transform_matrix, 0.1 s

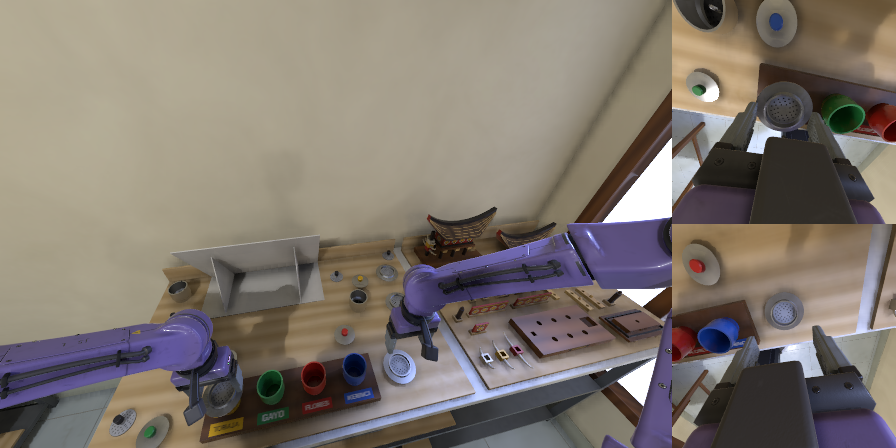R 399 -240 143, -1 0 -100, 0 -100 0, 78. L 388 203 122, 0 0 -100, 3 -100 0, 74. Base. Camera 137 -16 717, 80 -14 -58, -18 -98 0
right matrix: 1.000 0.000 -0.007 0.399 0.000 -1.000 -0.003 -0.240 -0.007 0.003 -1.000 0.143; gripper: 0.078
left matrix: 1.000 0.030 0.000 0.388 0.030 -1.000 -0.002 0.203 0.000 0.002 -1.000 0.122; gripper: 0.074
base: 0.000 0.000 0.000

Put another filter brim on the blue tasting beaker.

right matrix: 1.000 0.001 -0.004 0.399 0.001 -1.000 -0.001 -0.239 -0.004 0.001 -1.000 0.091
left matrix: 1.000 0.021 -0.001 0.388 0.021 -1.000 -0.002 0.214 -0.001 0.002 -1.000 0.177
